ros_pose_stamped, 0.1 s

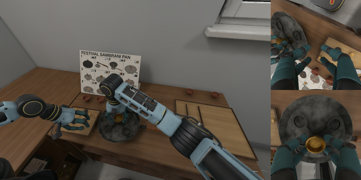R 394 162 100, -1 0 -100, 14 -99 0, 40, tips 19 -28 131, 19 27 131, -19 28 131, -19 -29 131. L 324 314 106, 26 -38 -89, -31 84 -45, 23, tips 19 19 131, 19 -20 131, -19 -19 131, -19 20 131. Base. Head 12 45. Camera 132 20 584, 69 15 -71, 21 -98 0
right_pose: {position: {x: 0.3936, y: 0.1621, z: 0.1002}, orientation: {x: 0.997, y: 0.072, z: -0.004, w: 0.002}}
right_gripper: {position: 0.0396}
right_thumb: {thumb_x: 0.0191, thumb_y: -0.0284, thumb_z: 0.1308}
right_index: {index_x: 0.0186, index_y: 0.0275, index_z: 0.1307}
right_middle: {middle_x: -0.0186, middle_y: 0.0281, middle_z: 0.1309}
right_ring: {ring_x: -0.0186, ring_y: -0.0290, ring_z: 0.1310}
left_pose: {position: {x: 0.3244, y: 0.3137, z: 0.1062}, orientation: {x: -0.184, y: 0.954, z: -0.216, w: 0.096}}
left_gripper: {position: 0.0229}
left_thumb: {thumb_x: 0.0187, thumb_y: 0.0193, thumb_z: 0.1310}
left_index: {index_x: 0.0186, index_y: -0.0197, index_z: 0.1313}
left_middle: {middle_x: -0.0186, middle_y: -0.0195, middle_z: 0.1310}
left_ring: {ring_x: -0.0186, ring_y: 0.0196, ring_z: 0.1313}
base: {forward: 0.0000, left: 0.0000, turn_left: 0.000}
head: {pan: 0.210, tilt: 0.784}

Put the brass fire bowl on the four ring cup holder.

right_pose: {position: {x: 0.3933, y: 0.1622, z: 0.1001}, orientation: {x: 0.997, y: 0.072, z: -0.004, w: 0.002}}
right_gripper: {position: 0.0532}
right_thumb: {thumb_x: 0.0191, thumb_y: -0.0344, thumb_z: 0.1308}
right_index: {index_x: 0.0186, index_y: 0.0348, index_z: 0.1307}
right_middle: {middle_x: -0.0186, middle_y: 0.0341, middle_z: 0.1309}
right_ring: {ring_x: -0.0186, ring_y: -0.0350, ring_z: 0.1310}
left_pose: {position: {x: 0.3243, y: 0.3137, z: 0.1062}, orientation: {x: -0.184, y: 0.954, z: -0.216, w: 0.096}}
left_gripper: {position: 0.0233}
left_thumb: {thumb_x: 0.0187, thumb_y: 0.0189, thumb_z: 0.1308}
left_index: {index_x: 0.0186, index_y: -0.0196, index_z: 0.1314}
left_middle: {middle_x: -0.0186, middle_y: -0.0203, middle_z: 0.1308}
left_ring: {ring_x: -0.0186, ring_y: 0.0199, ring_z: 0.1314}
base: {forward: -0.0001, left: 0.0001, turn_left: 0.000}
